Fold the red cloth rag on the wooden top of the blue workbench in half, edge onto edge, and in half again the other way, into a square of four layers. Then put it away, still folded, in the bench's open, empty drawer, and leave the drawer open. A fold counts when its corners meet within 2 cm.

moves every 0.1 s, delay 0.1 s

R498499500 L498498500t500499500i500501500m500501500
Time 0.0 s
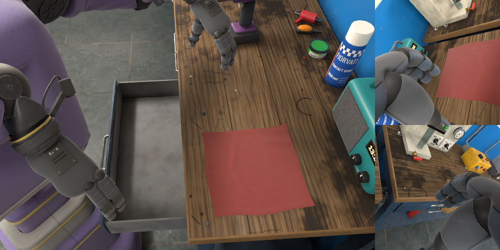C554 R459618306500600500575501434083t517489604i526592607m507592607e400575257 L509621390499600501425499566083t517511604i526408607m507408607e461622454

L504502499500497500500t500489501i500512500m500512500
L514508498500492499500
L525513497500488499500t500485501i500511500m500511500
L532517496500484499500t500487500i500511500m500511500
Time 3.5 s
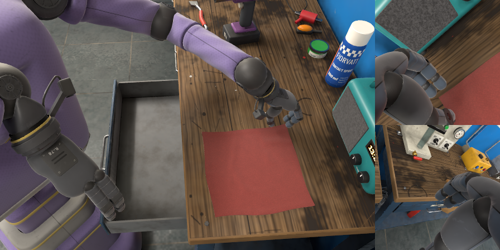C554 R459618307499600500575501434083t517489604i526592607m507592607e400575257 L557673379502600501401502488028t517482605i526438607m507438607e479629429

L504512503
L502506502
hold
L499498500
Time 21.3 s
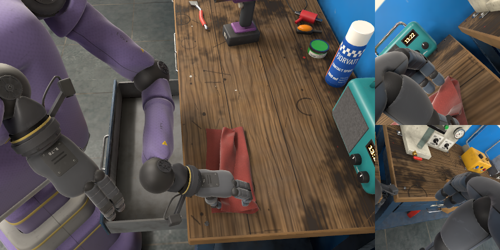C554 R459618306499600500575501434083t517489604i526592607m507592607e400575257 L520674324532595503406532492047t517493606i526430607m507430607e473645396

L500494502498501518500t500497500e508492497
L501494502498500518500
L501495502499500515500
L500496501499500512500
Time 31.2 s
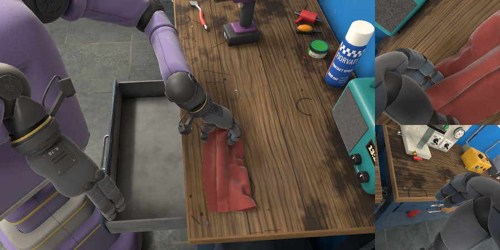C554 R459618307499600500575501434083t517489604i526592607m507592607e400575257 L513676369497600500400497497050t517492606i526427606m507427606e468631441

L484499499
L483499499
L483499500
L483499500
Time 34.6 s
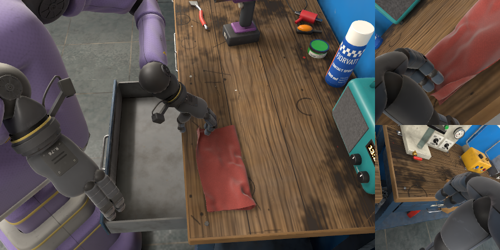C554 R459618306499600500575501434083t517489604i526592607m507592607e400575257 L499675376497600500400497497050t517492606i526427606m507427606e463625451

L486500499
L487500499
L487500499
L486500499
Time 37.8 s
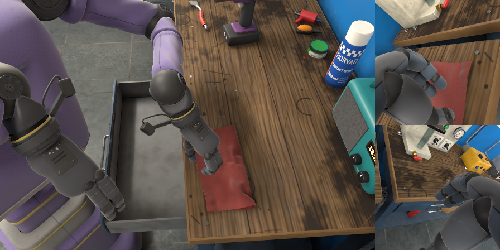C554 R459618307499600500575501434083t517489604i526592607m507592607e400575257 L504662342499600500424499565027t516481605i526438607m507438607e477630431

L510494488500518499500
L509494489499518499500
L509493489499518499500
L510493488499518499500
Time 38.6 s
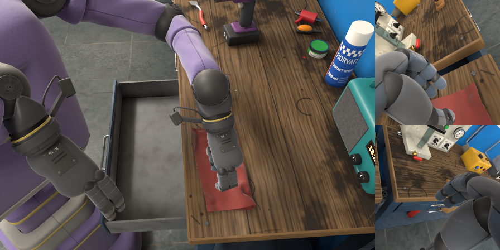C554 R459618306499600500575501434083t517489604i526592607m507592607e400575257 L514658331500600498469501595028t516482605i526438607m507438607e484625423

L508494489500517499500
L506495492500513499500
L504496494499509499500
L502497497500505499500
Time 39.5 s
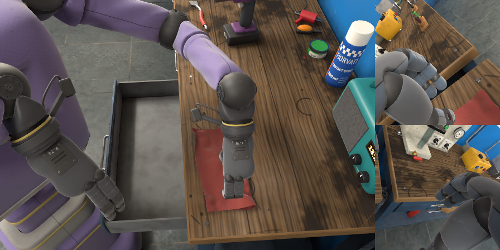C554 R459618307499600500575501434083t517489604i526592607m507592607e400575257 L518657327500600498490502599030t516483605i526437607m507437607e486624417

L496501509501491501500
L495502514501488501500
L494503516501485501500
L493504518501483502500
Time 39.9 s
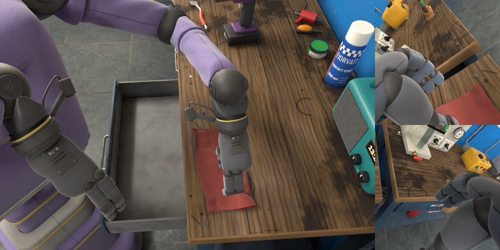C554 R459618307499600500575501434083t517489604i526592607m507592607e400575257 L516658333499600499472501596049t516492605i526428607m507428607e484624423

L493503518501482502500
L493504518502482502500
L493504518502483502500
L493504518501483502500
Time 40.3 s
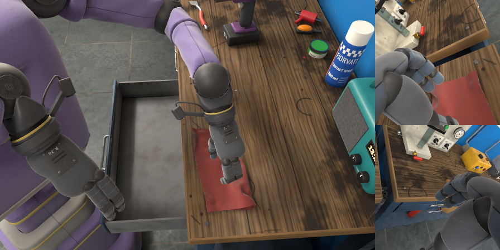C554 R459618307499600500575501434083t517489604i526592607m507592607e400575257 L513660341496600501448497586049t516492605i526427607m507427607e481623431

L493504518501482502500
L493503518502482502500
L493504518502483502500
L494504518502483502500
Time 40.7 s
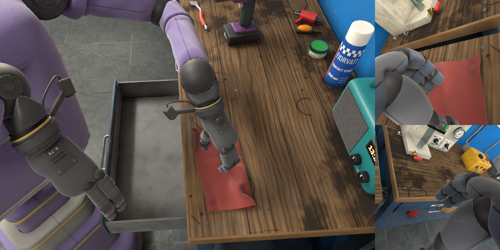C554 R459618307499600500575501434083t517489604i526592607m507592607e400575257 L511662349493600501428494569049t516492605i526427607m507427607e479621437

L493504518501482502500
L493504518501482502500
L493504519502483502500
L493503518502483502500
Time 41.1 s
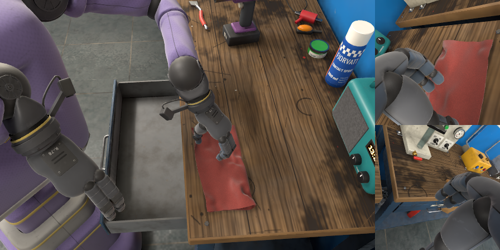C554 R459618307499600500575501434083t517489604i526592607m507592607e400575257 L508665357489599501413490548049t516492605i526427607m507427607e476620442

L493504518502483502500
L493504518502483502500e497496507
L493504518501483502500
L493504518501483502500
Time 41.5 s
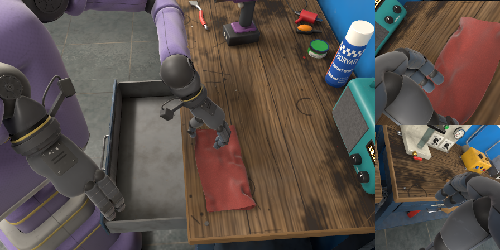C554 R459618307499600500575501434083t517489604i526592607m507592607e400575257 L506667364486599500404486523049t516492605i526427607m507427607e474618445

L493504519502482502500
L493503518502483502500
L494503516502485501500
L495502513501488501500
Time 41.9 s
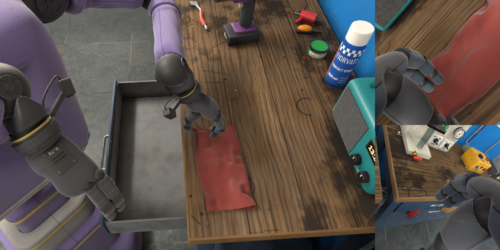C554 R459618307499600500575501434083t517489604i526592607m507592607e400575257 L504669372484599499401484498049t516492605i526427607m507427607e473617447

L496501509501491501500
L497500505
hold
L499498500500500500500
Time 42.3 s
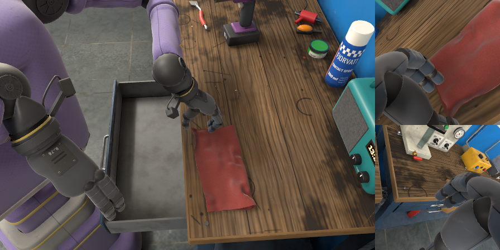C554 R459618307499600500575501434083t517489604i526592607m507592607e400575257 L503670375483598498402483490049t516492605i526427607m507427607e472617448

hold
L499499500
L502504500
L506509500
L511510500
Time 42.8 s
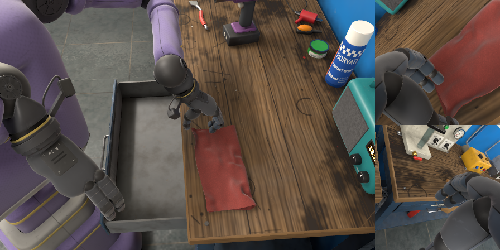C554 R459618307499600500575501434083t517489604i526592607m507592607e400575257 L504672375483598498402482490049t516492605i526427607m507427607e472619447

L514508501
L518505502
L521502503
L525499503
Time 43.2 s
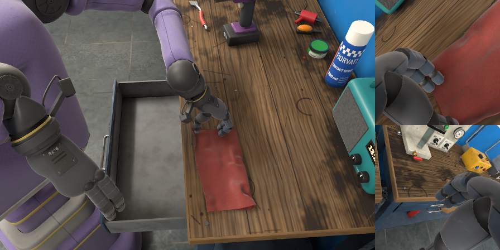C554 R459618307499600500575501434083t517489604i526592607m507592607e400575257 L512675375482598498402482490049t516492605i526427607m507427607e472620446

L528498503
L529498503
L528497503
L523493501
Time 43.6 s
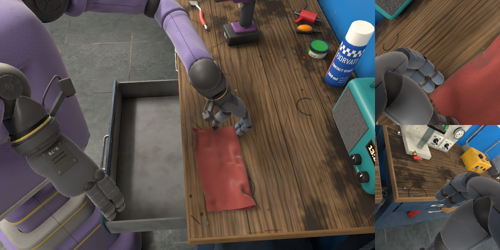C554 R459618307499600500575501434083t517489604i526592607m507592607e400575257 L525675377483598498402482490049t516492605i526427607m507427607e475621443

L516488500
L510485498
L505484497
L501489497
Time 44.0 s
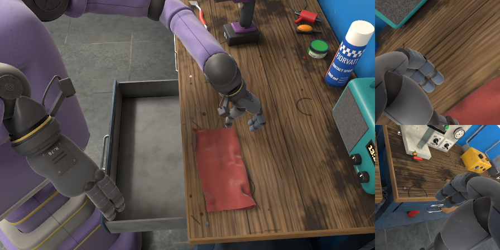C554 R459618307499600500575501434083t517489604i526592607m507592607e400575257 L531670376483598499402483490049t516492605i526427607m507427607e477621440

hold
hold
hold
L487498501500500498500t500487500i500512500m500512500
L476498502500500495500
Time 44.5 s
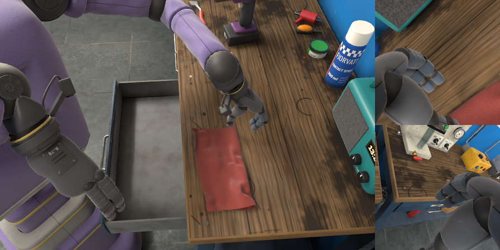C554 R459618306499600500575501434083t517489604i526592607m507592607e400575257 L531669376483599498402483490049t516492605i526428607m507428607e476620441

L470498503501500493500t500488500i500512500m500512500
L470499503501500493500t500490500i500512500m500512500e494491513
L472500502501500494500t500491500i500505500m500505500e496492511
L475500502500500495500t500497500i500506500m500506500
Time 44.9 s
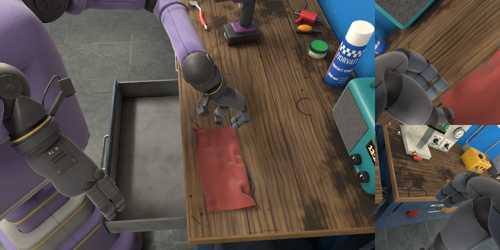C554 R459618307499600500575501434083t517489604i526592607m507592607e400575257 L519669377493600499401493490017t516477606i526444607m507444607e474616447

L478501501500500495500t500496500
L480501501501500495500t501497499i500504499m500503499
L481503501501500496500t502486496i500510496m500506498
L481503501500500496500t500499500i500500499m500500499
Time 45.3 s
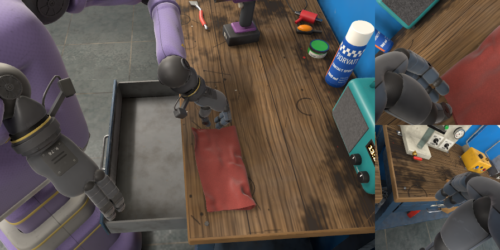C554 R459618307499600500575501434083t517489604i526592607m507592607e400575257 L510670377500600500400500490008t517472605i526449606m507449606e472616449

L481503500500500496500i500498501m500498501
L483502500501499496500
L489501500
hold
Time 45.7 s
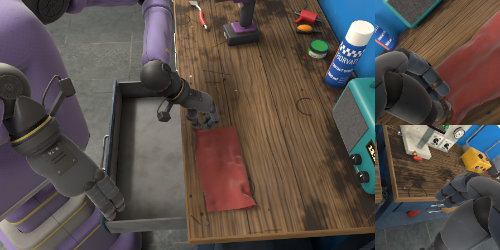C554 R459618307499600500575501434083t517489604i526592607m507592607e400575257 L503672377506600501401506489007t517471605i526448607m507448607e470619450

hold
hold
L498504501
L497509501
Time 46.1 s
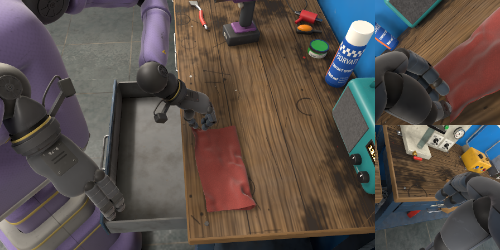C554 R459618307499600500575501434083t517489604i526592607m507592607e400575257 L503673378506600501401506489008t517471605i526448607m507448607e469619450

L496510501
L496508500
L496506500
L496505500
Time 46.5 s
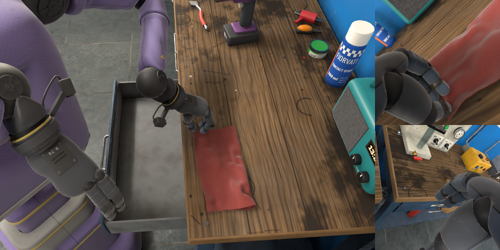C554 R459618307499600500575501434083t517489604i526592607m507592607e400575257 L502677378505600501401506489008t517471605i526448607m507448607e468621450

L497504500
L498505500
hold
hold
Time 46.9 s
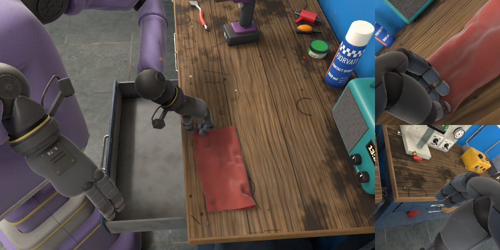C554 R458618306499600500575501434083t517489604i526592607m507592607e400575257 L502677377506600500401506489007t516470605i526448607m507448607e467622449

L498505501501500496500
L497506501501500491500t502502501
L496506501502500489500
L497507501502500489500
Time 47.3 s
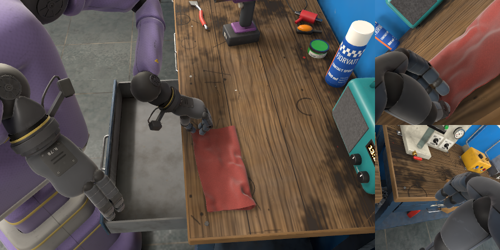C554 R458618306499600500575501434083t517489604i526592607m507592607e400575257 L501677377516599501402516490006t516470605i526448607m507448607e466625449

L499507501501500493500t503503501
hold
Lt503504502
hold
Lt504505502
L501505502500500504500
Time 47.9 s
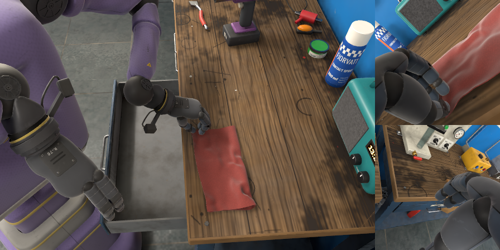C554 R458618306499600500575501434083t517489604i526592607m507592607e400575257 L501677377522597502403522490006t516469605i526448607m507448607e465626449

L501502502500500508500t504506502
L500499501500500510500t504506501
L499497501499500510500t503506501
L497497500499500507500
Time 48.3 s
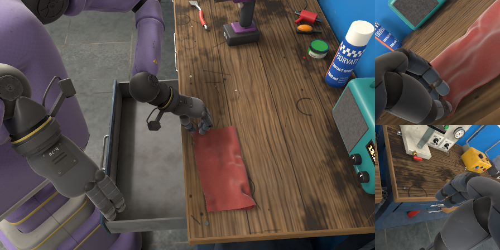C554 R459618306499600500575501434083t517489604i526592607m507592607e400575257 L501677378510599501401511490009t519472606i526448607m507448607e467622450

L496498500t500503500
L497499500t498498500
L498502500t497496499
L498503500
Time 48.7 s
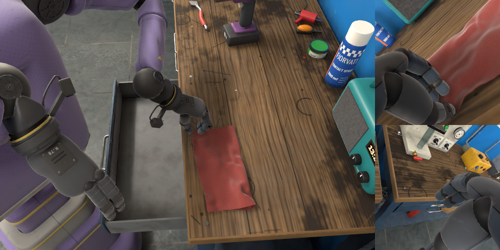C554 R459618307499600500575501434083t517489604i526592607m507592607e400575257 L500677378506600501401506490011t519475606i526448607m507448607e467622450

L499504501
Lt499498499
hold
Lt499498500
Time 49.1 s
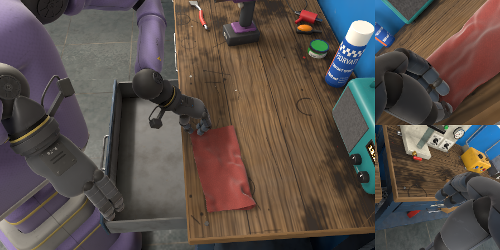C554 R459618306499600500575501434083t517489604i526592607m507592607e400575257 L500677377506600500401506490009t517473606i526448607m507448607e467622450

hold
R499499500 L499503502501500499500t499497500
L499504502501500496500
L499504502501499493500
L498504502501499494500
Lt499498499
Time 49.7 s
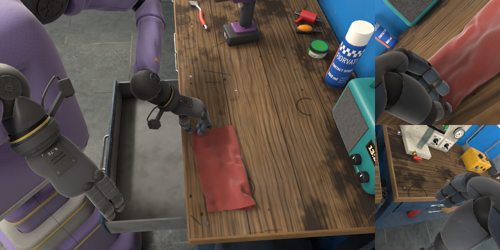C554 R458618306499600500575501434083t517489604i526592607m507592607e400575257 L500677377512599501401512490008t517471606i526448607m507448607e466624450

hold
hold
L500504502t499500500
Lt500497501i500505500m500505500
hold
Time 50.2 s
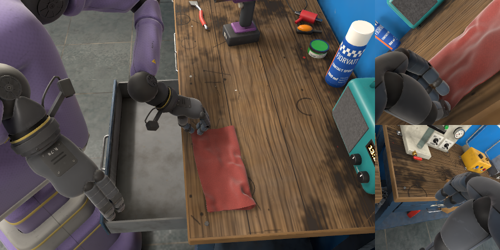C554 R459618306499600500575501434083t517489604i526592607m507592607e400575257 L500677377513599501401513490006t517470605i526448607m507448607e466624450

Li500506500m500506500
Lt500495500i500506500m500506500
Lt500494500i500506500m500506500
Lt500494500i500505500m500505500
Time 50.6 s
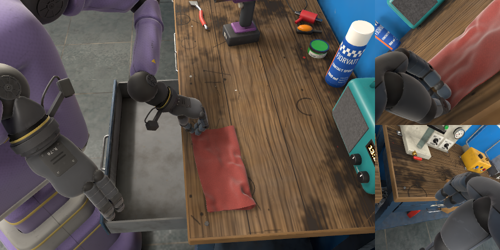C554 R458618306499600500575501434083t517489604i526592607m507592607e400575257 L500677377513599501401513490000t517467606i526456607m507456607e466624450

Lt500493499
Lt501490497i500506497m500504498
L500505502t503476490i500516491m500510495
Lt505465481i500523484m500514492
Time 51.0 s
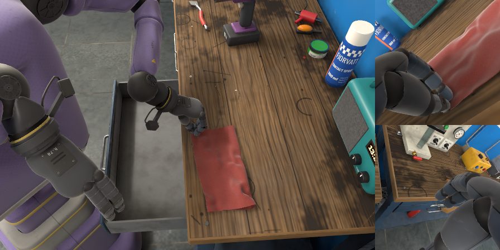C554 R458618306499600500575501434083t517489604i526592607m507592607e400575257 L500677377513599501401513490000t517465607i526458607m507458607e466624450

Lt505463478i500524482m500515491
L500504502
L500504502t505466479m500513492
L501503502
